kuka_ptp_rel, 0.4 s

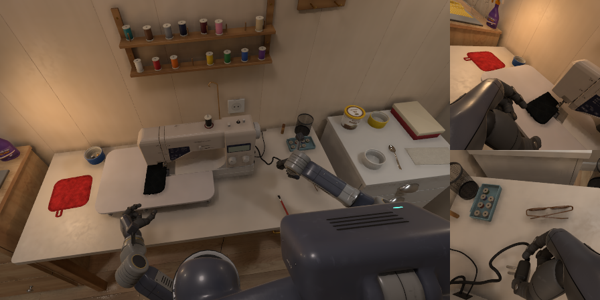R joints 18 58 -71 80 27 -88 155, 614 -65 875, 54 48 -69, 9 -85 -52, 20, tips 16 26 124, 17 78 126, 6 45 62, -10 43 56, -22 42 51. L joints -33 -7 100 119 53 -68 31, 379 462 952, 81 -34 -47, -39 -92 1, 32, tips 16 -14 125, 15 -79 126, 7 -44 74, -10 -41 66, -22 -39 59. Torso joints 547. Base. Camera -22 157 1749, 64 2 -77, -1 -100 -4

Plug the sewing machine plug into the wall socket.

R: PTP_REL {A1 3.96, A2 -1.89, A3 5.46, A4 1.24, A5 5.33, A6 5.41, A7 0.45}
R: GRIP(5.5)
L: PTP_REL {A1 -0.14, A2 -0.15, A3 0.05, A4 0.04, A5 0.01, A6 0.07, A7 0.17}
L: GRIP(32.4)
